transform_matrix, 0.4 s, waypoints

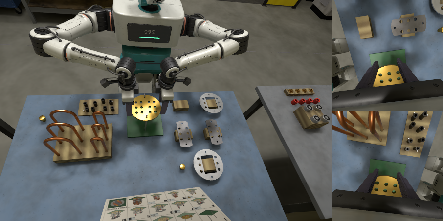R 431 -101 147, 1 1 -100, -100 -4 -1, 61. L 425 60 149, 1 1 -100, 100 3 1, 61. Base. Camera 898 -77 872, -52 18 -84, 11 98 15
right matrix: 0.041 -0.999 0.011 0.431 -0.999 -0.041 0.007 -0.101 -0.007 -0.011 -1.000 0.147; gripper: 0.061
left matrix: -0.032 0.999 0.011 0.425 0.999 0.032 0.012 0.060 0.011 0.011 -1.000 0.149; gripper: 0.061
base: 0.000 0.000 0.000

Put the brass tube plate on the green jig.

right matrix: 0.042 -0.999 0.014 0.429 -0.997 -0.041 0.063 -0.086 -0.063 -0.017 -0.998 0.100
left matrix: -0.033 0.999 0.019 0.424 0.999 0.034 -0.041 0.045 -0.042 0.018 -0.999 0.102; gripper: 0.060
